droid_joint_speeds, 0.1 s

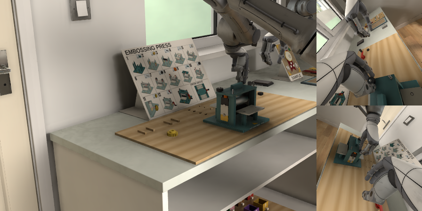R joints 88 87 -74 123 112 -51 -7, 566 -254 957, 0 0 -100, 50 86 0, 28, tips 15 29 134, 26 73 135, 7 73 135, -11 43 71. L joints 118 45 -110 114 101 -22 19, 586 -50 911, 0 1 -100, -35 94 1, 17, tips 16 -33 134, 26 -65 135, 7 -66 135, -11 -43 70. Torso joints 555. Base. Camera -283 1229 1281, 69 -67 -29, -70 -71 -3

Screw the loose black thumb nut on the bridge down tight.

[-0.01, 0.00, 0.00, -0.02, 0.01, 0.00, -0.03, 0.73, 0.000, 0.000, 0.000, 0.000, 0.000, 0.000, 0.000, 0.000, 0.000, 0.000, 0.000, 0.000, -0.93, -0.03, 1.34, -0.67, 1.17, -1.32, -2.55, 1.00, 0.008, -0.034, -0.019, -0.003, 0.016, -0.007, -0.001, 0.015, -0.007, 0.000, 0.000, 0.000, 0.001, 0.000, 0.000, 0.00]
